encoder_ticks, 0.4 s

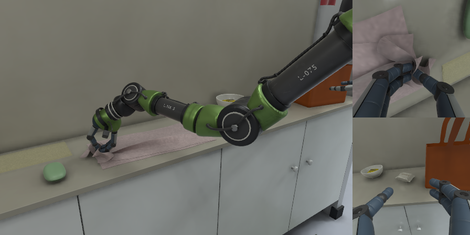R joints 57 -6 117 83 -101 29, 479 -430 152, 97 0 -24, 0 -100 0, 72, tips 0 -45 145, 12 44 147, -12 44 147. L joints 23 35 62 -37 -48 -122, 724 562 28, 31 19 -93, 39 87 31, 0, tips 0 10 146, 12 -6 146, -12 -5 146. Torso joints 596. Camera -109 766 436, 80 -49 -35, -53 -85 -1
2699,1984,3381,2994,896,2378,72,0,-45,145,12,44,147,-12,44,147,2315,2452,2749,1626,1496,655,0,0,10,146,12,-6,146,-12,-5,146,596

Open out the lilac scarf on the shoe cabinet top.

2699,1984,3381,2994,896,2378,72,0,-45,145,12,43,147,-12,44,147,2307,2481,2716,1580,1435,736,0,0,9,145,12,-5,145,-12,-3,146,596
